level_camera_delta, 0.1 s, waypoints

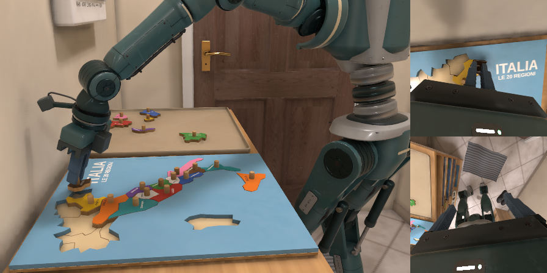R 370 44 1425, 0 100 0, 81 0 59, 110. L -261 316 692, -34 94 8, 23 0 97, 10. Base. Camera 375, 0 32 95, 100 0 0

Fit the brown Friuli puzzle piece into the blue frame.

R500500500 L500503500500500500490 B500500500
